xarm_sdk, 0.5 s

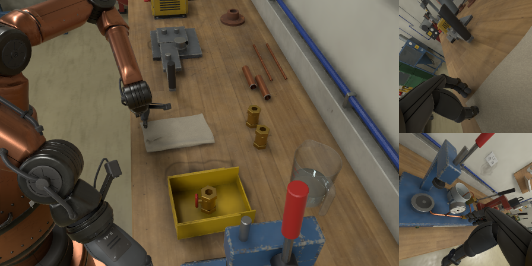R 613 2 277, 0 0 -100, 100 0 0, 81, tips 13 -10 103, 18 89 104, 3 90 105, -11 90 102. L 154 485 12, 2 -1 -100, 75 -66 2, 28, tips 12 -19 104, 20 -59 105, 5 -60 105, -8 -34 56. Camera 844 -148 827, -43 59 -69, 80 59 1
right.set_servo_cartesian([612.8, 2.3, 276.7, -180.0, 0.0, 90.0])
right.set_gripper_position(850)
right.move_thumb(12.5, -10.3, 103.3)
right.move_index(17.8, 89.0, 104.3)
right.move_middle(3.3, 89.6, 105.3)
right.move_ring(-10.6, 89.9, 102.2)
left.set_servo_cartesian([154.2, 485.0, 12.1, 178.8, -0.4, 48.6])
left.set_gripper_position(291)
left.move_thumb(12.2, -19.4, 104.4)
left.move_index(20.0, -59.3, 104.6)
left.move_middle(5.4, -59.9, 104.9)
left.move_ring(-8.4, -33.6, 55.6)

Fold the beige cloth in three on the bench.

right.set_servo_cartesian([613.1, 2.7, 276.7, -180.0, 0.0, 90.0])
left.set_servo_cartesian([156.2, 483.2, 9.0, 178.9, -0.5, 48.6])
left.set_gripper_position(194)
left.move_thumb(12.5, -23.0, 104.2)
left.move_index(20.0, -53.9, 105.4)
left.move_middle(5.4, -54.5, 105.2)
left.move_ring(-8.4, -33.7, 55.4)
